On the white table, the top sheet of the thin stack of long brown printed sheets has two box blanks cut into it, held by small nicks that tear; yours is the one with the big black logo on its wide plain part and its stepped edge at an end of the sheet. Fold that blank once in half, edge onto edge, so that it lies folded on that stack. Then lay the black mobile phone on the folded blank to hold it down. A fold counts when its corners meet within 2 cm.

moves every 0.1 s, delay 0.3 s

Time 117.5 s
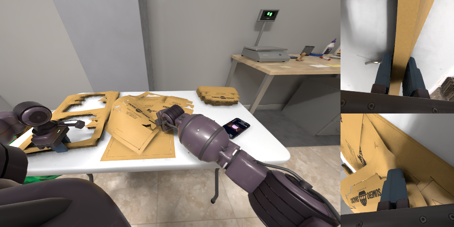C537 R491604367466573560537569437000e559571270 L391604327500600500517500401020e357550248

hold
hold
hold
hold
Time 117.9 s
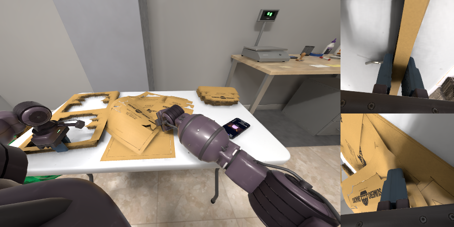C537 R491604367466573560537569437000e559571270 L391604327500600500517500401018e357550248

hold
hold
L496501499500501500500
L492501497500502500500
L490501496500502500500
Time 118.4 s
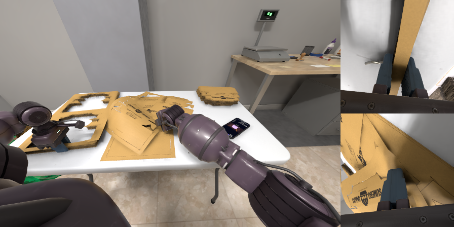C537 R491604367466573560537569437000e559571270 L391604327500600500517500401018e357550247

L491500496500502500500
L491501497500503500500
L491501497
L491500496500502500500
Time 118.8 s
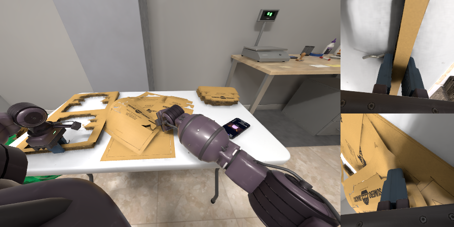C537 R491604367466573560537569437000e559571270 L388604326500600500514500401018e357548245

L491501496500503500500
L491501496499503501500
L492500497499502501500
L495500498500501500500
